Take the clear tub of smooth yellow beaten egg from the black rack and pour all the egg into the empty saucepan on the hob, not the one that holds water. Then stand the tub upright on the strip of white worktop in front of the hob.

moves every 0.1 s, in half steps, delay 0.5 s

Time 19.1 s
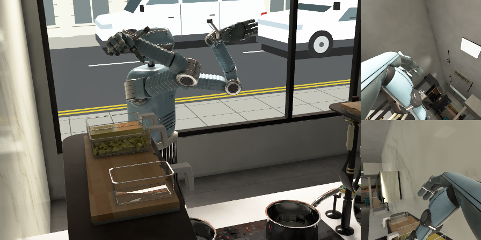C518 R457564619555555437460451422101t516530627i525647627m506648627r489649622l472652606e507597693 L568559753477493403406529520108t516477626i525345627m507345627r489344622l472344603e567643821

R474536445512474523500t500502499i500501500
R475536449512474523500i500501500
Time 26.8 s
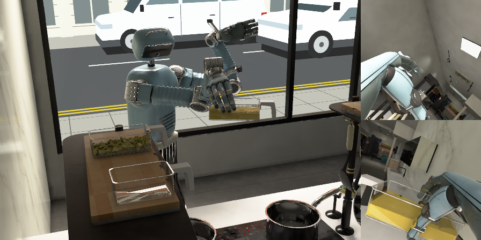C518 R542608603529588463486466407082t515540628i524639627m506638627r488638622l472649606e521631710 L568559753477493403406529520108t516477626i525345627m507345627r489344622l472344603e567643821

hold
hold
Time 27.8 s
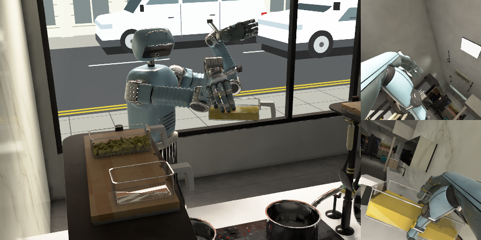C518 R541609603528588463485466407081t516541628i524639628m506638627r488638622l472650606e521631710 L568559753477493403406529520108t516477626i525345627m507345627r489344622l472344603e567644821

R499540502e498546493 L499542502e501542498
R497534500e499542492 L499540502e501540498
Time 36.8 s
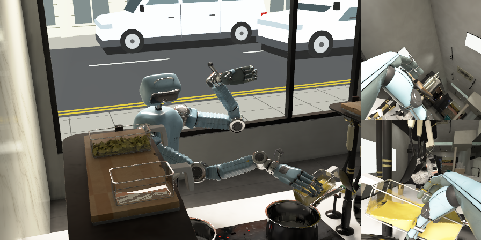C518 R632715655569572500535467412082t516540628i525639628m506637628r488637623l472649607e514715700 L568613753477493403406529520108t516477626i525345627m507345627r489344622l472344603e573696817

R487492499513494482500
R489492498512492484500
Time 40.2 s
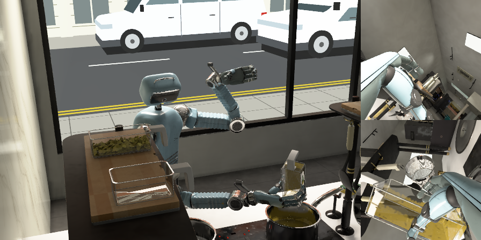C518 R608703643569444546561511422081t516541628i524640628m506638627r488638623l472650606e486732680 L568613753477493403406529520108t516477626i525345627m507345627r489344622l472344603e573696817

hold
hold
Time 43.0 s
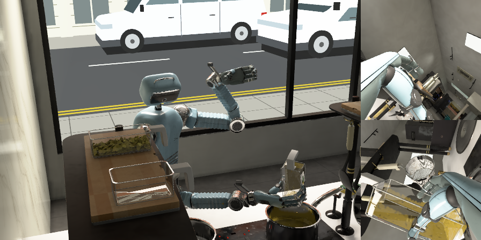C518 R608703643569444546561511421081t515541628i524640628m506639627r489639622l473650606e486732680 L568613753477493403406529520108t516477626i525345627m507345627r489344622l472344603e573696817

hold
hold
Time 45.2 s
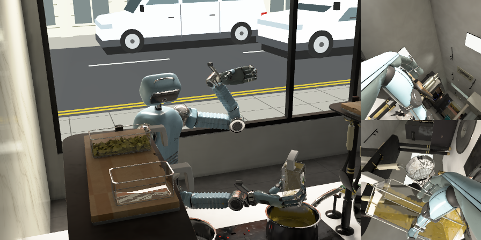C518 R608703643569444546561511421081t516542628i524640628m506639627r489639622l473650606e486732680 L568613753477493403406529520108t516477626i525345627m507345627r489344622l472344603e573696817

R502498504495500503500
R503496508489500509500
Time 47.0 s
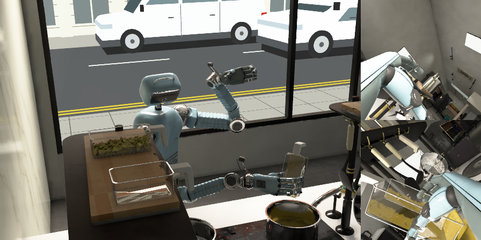C518 R610702658583509556556489418081t516542628i525640628m506639627r488639623l472651606e481728674 L568613753477493403406529520108t516477626i525345627m507345627r489344622l472344603e573697817

R488502550473506524500
R489506552473506524500
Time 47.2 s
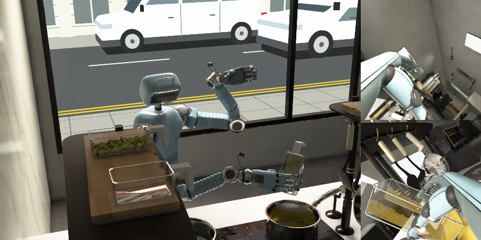C518 R609702662582522552556484419081t516542628i525640628m506639627r488639623l472651606e481727673 L568613753477493403406529520108t516477626i525345627m507345627r489344622l472344603e572697817

R490510555473506524500
R488516556475508526500l501498501
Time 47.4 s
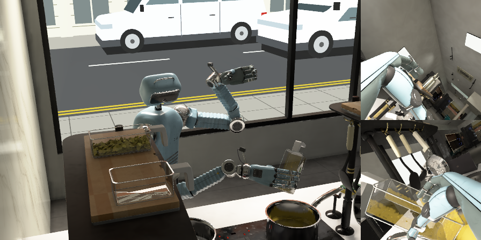C518 R608703666582534547555480419081t516542628i525640628m506639627r488639623l472651606e481726672 L568613753477493403406529520108t516477626i525345627m507345627r489344622l472344603e573697817

R487520558476508527500
R488526559476508527500e538484517
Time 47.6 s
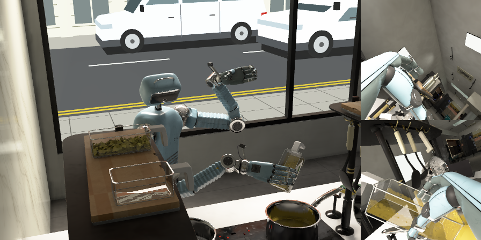C518 R607703671579546540554477419081t516542628i525640628m506639627r488639623l472651606e482724672 L568613753477493403406529520108t516477626i525345627m507345627r489344622l472344603e573696817

R489536562476510527500e540488524
R487548560476510527500
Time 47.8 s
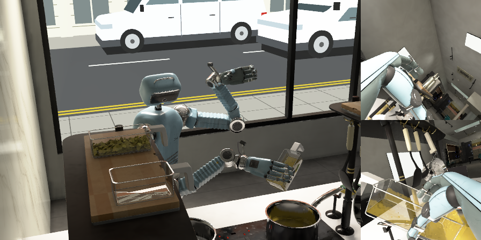C518 R606705676576557532554473420081t516542628i525640628m506639627r488639623l472651606e485723672 L568613753477493403406529520108t516477626i525345627m507345627r489344622l472344603e573696817

R487564560479508527500
R488582556483508525500
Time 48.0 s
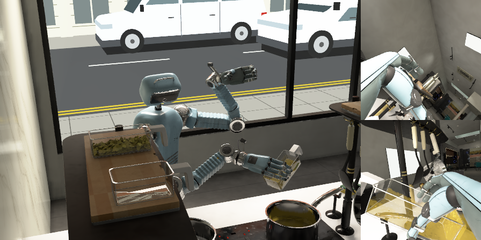C518 R604707681571566524554471421081t516542628i525640628m506639627r488639623l472651606e488722673 L568613753477493403406529520108t516477626i525345627m507345627r489344622l472344603e573696817

R490594545486508519500e517526539
R492600533490506515500e505530531
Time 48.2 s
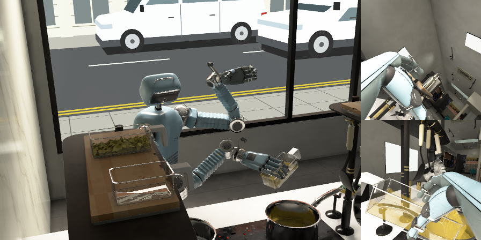C518 R602710687564575515554469422081t516542628i525640628m506639627r488639623l473650606e492720675 L568613753477493403406529520108t516477626i525345627m507345627r489344622l472344603e573696817

R494596519495502509500e493534526
R496588510499500504500e486532519
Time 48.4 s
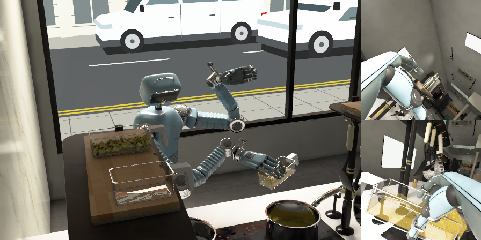C518 R600716693557582505554467422081t516542628i525640628m506639627r488639623l473650606e496720679 L568613753477493403406529519108t516477626i525345627m507345627r489344622l472344603e572696817

R498568506e488524514
R497550503e491518508
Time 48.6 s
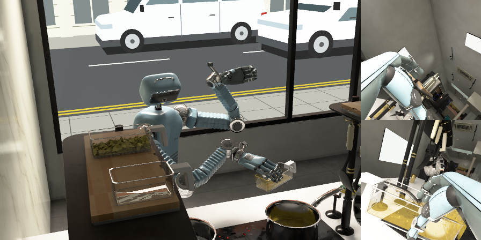C518 R599725699549587497554467423081t516542628i525640628m506639627r488639623l473650606e499722684 L568613753477493403406529520108t516477626i525345627m507345627r489344622l472344603e572696817

R497534500500500500500
R500522500
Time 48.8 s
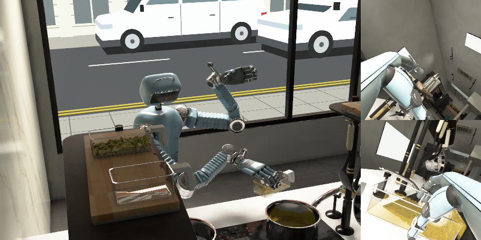C518 R598736702544589492554466423081t516542628i525640628m506639627r488639623l473650606e500725687 L568614753477493403406529520108t516477626i525345627m507345627r489344622l472344603e573696817

hold
R499502502
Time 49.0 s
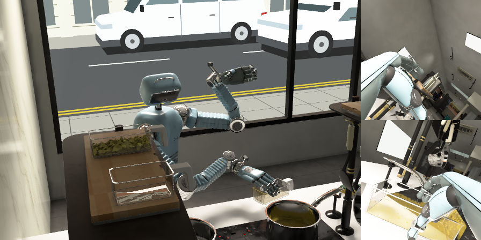C518 R598746703542590491554466423081t516542628i525640628m506639627r488639623l473650606e499729689 L568613753477493403406529520108t516477626i525345627m507345627r489344622l472344603e573696817

hold
hold
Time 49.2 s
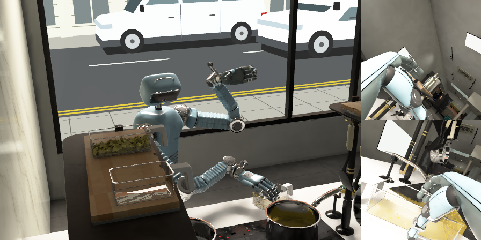C518 R597752704542590491554467423081t516542628i525640628m506639627r488639623l473650606e497731690 L568613753477493403406529520108t516477626i525345627m507345627r489344622l472344603e573696817

hold
hold
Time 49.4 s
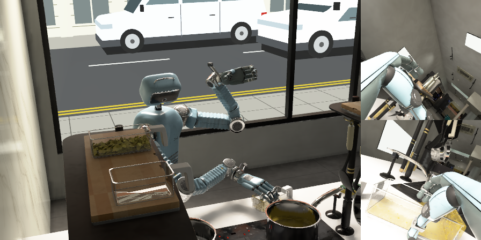C518 R597754704542590490554466423081t516542628i525640628m506639627r488639623l473650606e497732691 L568613753477493403406529520108t516477626i525345627m507345627r489344622l472344603e573696817

Rt501515501i499485502m500491501r500497500
Rt500506501i500494501m500497501r500499500l500499500
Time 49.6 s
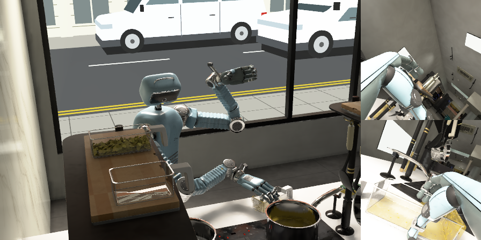C518 R597755704542590491554466423081t516542628i525640628m506639627r488639623l473650606e497732691 L568613753477493403406529520108t516477626i525345627m507345627r489344622l472344603e573696817

Rt500499500i500501500m500501500r500501500l500500501
Rt500497500i500503500m500503500r500503500l499507496
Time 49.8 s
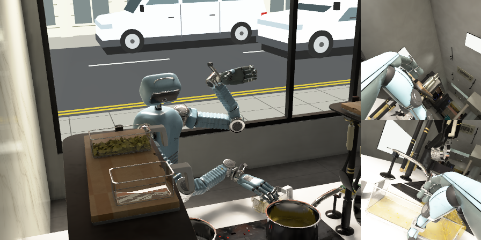C518 R597755704542590491554466423081t516542628i525640628m506639627r488639623l473650606e497732691 L568613753477493403406529520108t516477626i525345627m507345627r489344622l472344603e573696817

R498500499t500495499i500505500m500505500r500505500l500504498
Rt500491500i500510500m500512500r500511500l500503498
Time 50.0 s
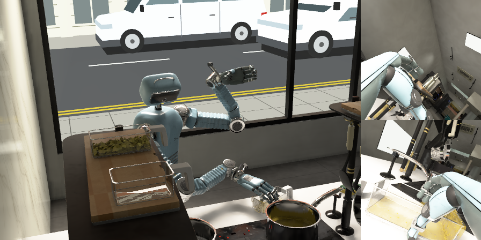C518 R597755704542590491554467423081t516542628i525640628m506639627r488639623l473650606e497732691 L568613753477493403406529520108t516477626i525345627m507345627r489344622l472344603e573696817

Rt500487497i500511500m500510500r500510500l500501499
Rt500489497i500505499m500506499l500499501
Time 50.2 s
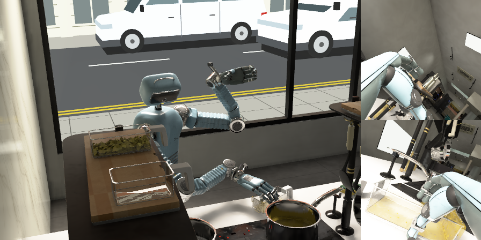C518 R597755704542590491554467423081t516542629i525640628m506639628r488639623l473649606e497732691 L568613753477493403406529520108t516477626i525345627m507345627r489344622l472344603e573696817

Rt500491497i500499500
R500500500t499492497m500499500l500498502
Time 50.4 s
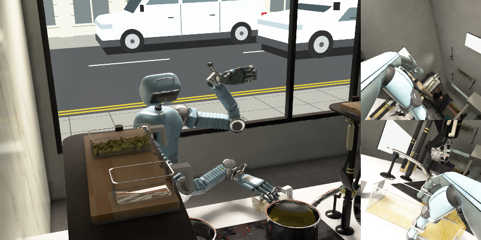C518 R597755704542590491554467423085t516540628i525642627m506641628r488640623l472652606e497732691 L568613753477493403406529520108t516477626i525345627m507345627r489344622l472344603e573696817

Rt499491497
Rt499491496
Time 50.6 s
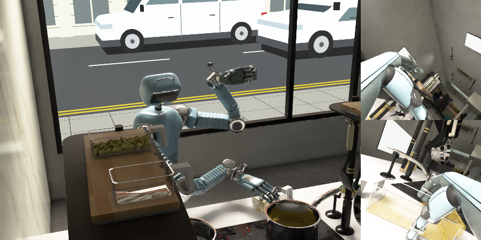C518 R597755704542590491554467423093t516536628i525647628m506645628r488645623l472654604e497732691 L568613753477493403406529520108t516477626i525345627m507345627r489344622l472344603e573696817

hold
hold
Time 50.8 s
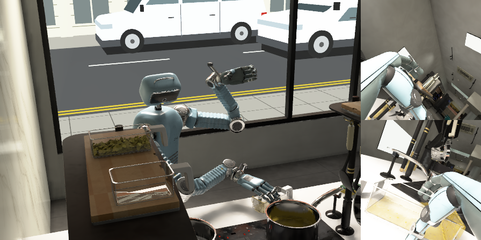C518 R597755704542590491555467423108t516528626i525653627m506651628r488651623l472655603e497732691 L568613753477493403406529520108t516477626i525345627m507345627r489344622l472344603e573696817

hold
hold
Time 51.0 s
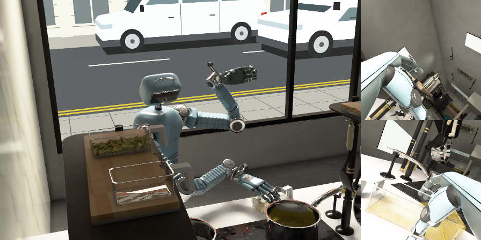C518 R597755704542590491554467423108t516524625i525651627m506651627r488651623l472654605e497732691 L568613753477493403406529520108t516477626i525345627m507345627r489344622l472344603e573696817

hold
hold
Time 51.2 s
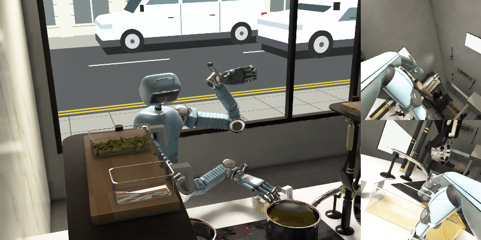C518 R597755704542590491554467423108t516519623i525651628m506651628r488651623l472653605e497732691 L568613753477493403406529520108t516477626i525345627m507345627r489344622l472344603e573696817

hold
Rt499499500
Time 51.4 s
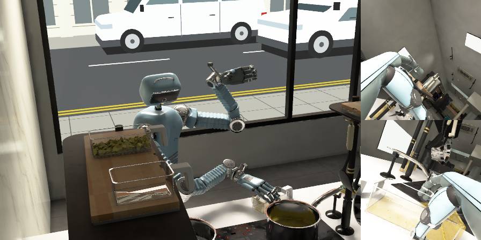C518 R597755704542590491554467423108t515517622i525651628m506651628r488651623l472653605e497732691 L568613753477493403406529520108t516477626i525345627m507345627r489344622l472344603e573696817

hold
hold
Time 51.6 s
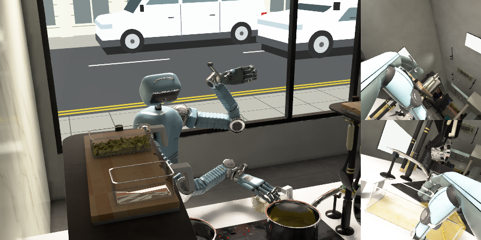C518 R597755704542590491554467423108t515517622i525651628m506651628r488651623l472653605e497732691 L568613753477493403406529520108t516477626i525345627m507345627r489344622l472344603e573696817

hold
hold
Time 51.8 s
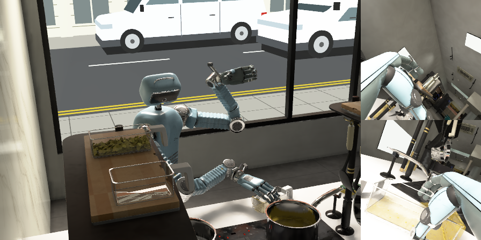C518 R597755704542590491554467423108t515517622i525651628m506651628r488651623l472653605e497732691 L568613753477493403406529520108t516477626i525345627m507345627r489344622l472344603e573696817

hold
hold
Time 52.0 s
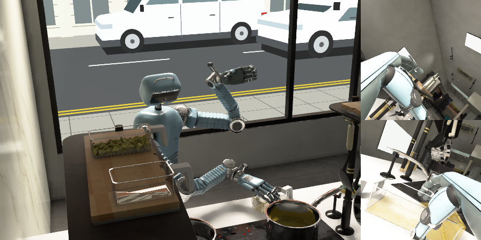C518 R597755704542590491555467423108t515517622i525651628m506651628r488651623l472653605e497732691 L568613753477493403406529520108t516477626i525345627m507345627r489344622l472344603e573696817

hold
hold
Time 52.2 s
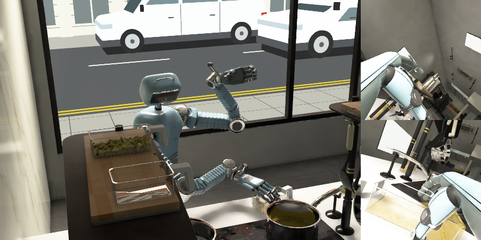C518 R597755704542590491554467423108t515516622i525651628m506651628r488651623l472653605e497732691 L568613753477493403406529520108t516477626i525345627m507345627r489344622l472344603e573696817

hold
hold
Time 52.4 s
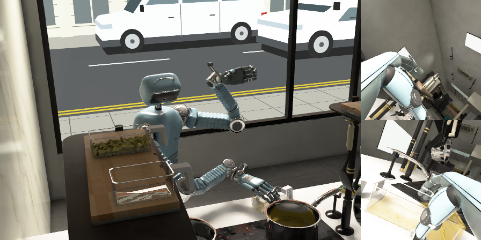C518 R597755704542590491554467423108t515516622i525651628m506651628r488651623l472653605e497732691 L568613753477493403406529520108t516477626i525345627m507345627r489344622l472344603e573696817

hold
hold
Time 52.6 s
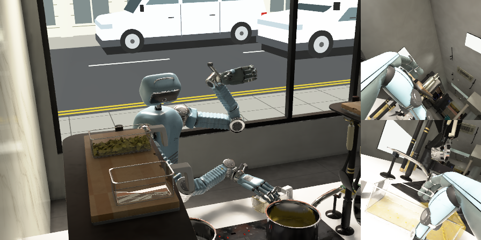C518 R597755704542590491554467423108t515516622i525651628m506651628r488651623l472653605e497732691 L568613753477493403406529520108t516477626i525345627m507345627r489344622l472344603e573696817

hold
Rt501500500
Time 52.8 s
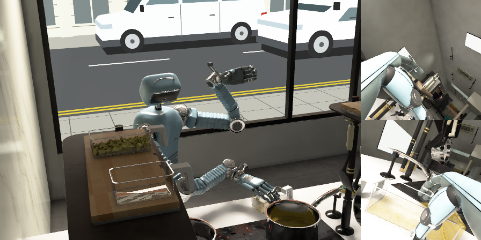C518 R597755704542590491554467423108t515516622i525651628m506651628r488651623l472653605e497732691 L568613753477493403406529520108t516477626i525345627m507345627r489344622l472344603e573696817

hold
hold
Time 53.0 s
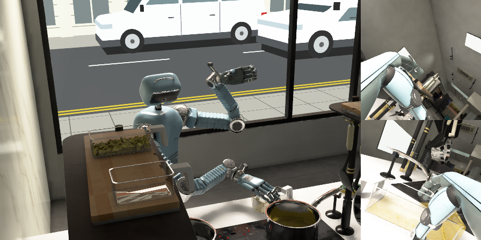C518 R597755704542590491554467423108t515516622i525651628m506651628r488651623l472653605e497732691 L568613753477493403406529520108t516477626i525345627m507345627r489344622l472344603e573696817

hold
hold
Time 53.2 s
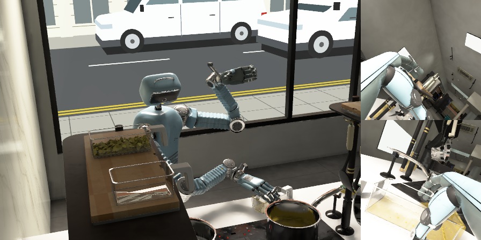C518 R597755704542590491554467423108t515516622i525651628m506651628r488651623l472653605e497732691 L568613753477493403406529520108t516477626i525345627m507345627r489344622l472344603e573696817

Rt499500500
hold
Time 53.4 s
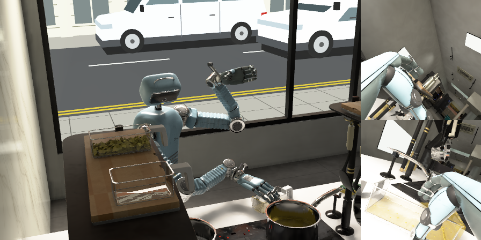C518 R597755704542590491554467423108t515516622i525651628m506651628r488651623l472653605e497732691 L568613753477493403406529520108t516477626i525345627m507345627r489344622l472344603e573696817

hold
hold
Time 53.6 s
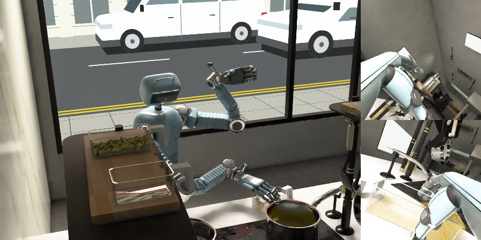C518 R597755704542590491555467423108t516516622i525651628m506651628r488651623l472653605e497732691 L568613753477493403406529520108t516477626i525345627m507345627r489344622l472344603e573696817

hold
hold
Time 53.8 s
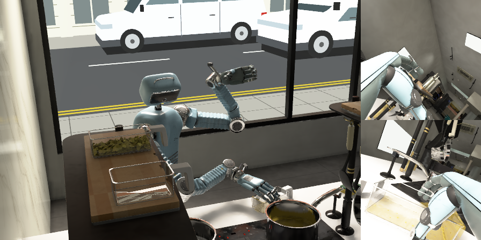C518 R597755704542590491555467423108t516516622i525651628m506651628r488651623l472653605e497732691 L568613753477493403406529520108t516477626i525345627m507345627r489344622l472344603e573696817

hold
hold
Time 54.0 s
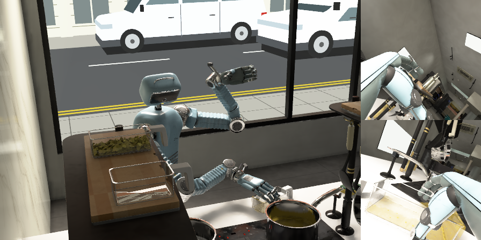C518 R597755704542590491555467423108t515516622i525651628m506651628r488651623l472653605e497732691 L568613753477493403406529520108t516477626i525345627m507345627r489344622l472344603e573696817

hold
hold
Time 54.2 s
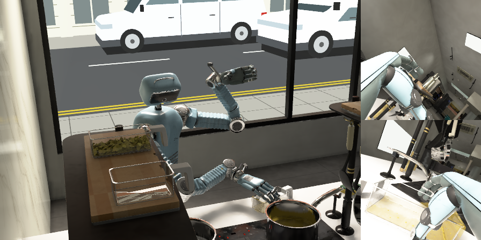C518 R597755704542590491555467423108t515516622i525651628m506651628r488651623l472653605e497732691 L568613753477493403406529520108t516477626i525345627m507345627r489344622l472344603e573696817

hold
hold
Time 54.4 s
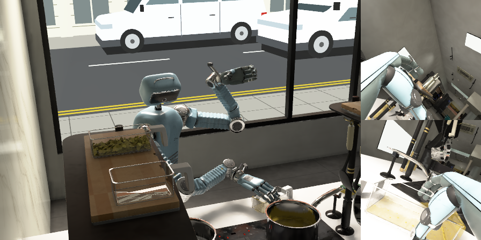C518 R597755704542590491555467423108t515516622i525651628m506651628r488651623l472653605e497732691 L568613753477493403406529520108t516477626i525345627m507345627r489344622l472344603e573696817

R500498500
R500482500
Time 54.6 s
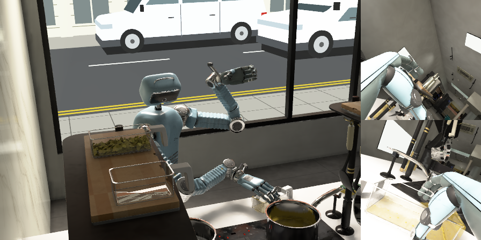C518 R597755704542590491554467423108t515516622i525651628m506651628r488651623l472653605e497732691 L568613753477493403406529520108t516477626i525345627m507345627r489344622l472344603e573696817

R499460502
R497432500t501507503
